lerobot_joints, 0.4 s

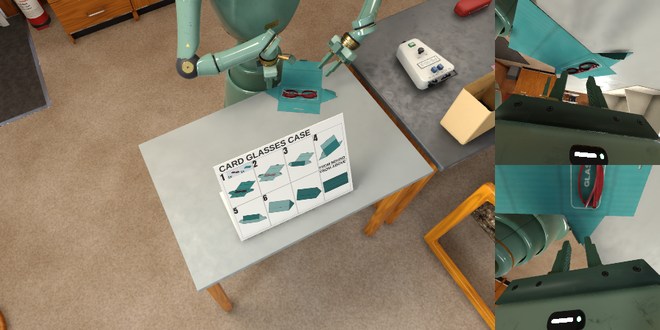R joints 40 29 -73 121 85 -126 -126, 300 -92 40, 0 -1 -100, 94 -35 0, 26. L joints 29 49 -50 112 99 -66 -35, 373 112 74, 0 -71 -71, 100 0 0, 36. Torso joints 325. Base. Camera 1178 -553 1201, -45 17 -88, 45 89 -6
{"right_j1.pos": 39.9, "right_j2.pos": 29.2, "right_j3.pos": -72.7, "right_j4.pos": 121.4, "right_j5.pos": 84.6, "right_j6.pos": -126.1, "right_j7.pos": -125.9, "right_grip.pos": 24, "left_j1.pos": 29.3, "left_j2.pos": 48.5, "left_j3.pos": -50.1, "left_j4.pos": 111.9, "left_j5.pos": 99.4, "left_j6.pos": -65.5, "left_j7.pos": -35.3, "left_grip.pos": 33, "t1.pos": 324.8, "forward.pos": 0.0, "left.pos": 0.0, "turn_left.pos": 0.0}

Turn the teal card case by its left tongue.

{"right_j1.pos": 39.3, "right_j2.pos": 29.5, "right_j3.pos": -72.5, "right_j4.pos": 120.9, "right_j5.pos": 83.2, "right_j6.pos": -124.4, "right_j7.pos": -142.6, "right_grip.pos": 24, "left_j1.pos": 29.4, "left_j2.pos": 48.6, "left_j3.pos": -50.0, "left_j4.pos": 112.0, "left_j5.pos": 99.4, "left_j6.pos": -65.5, "left_j7.pos": -35.1, "left_grip.pos": 33, "t1.pos": 324.2, "forward.pos": 0.0, "left.pos": 0.0, "turn_left.pos": 0.0}
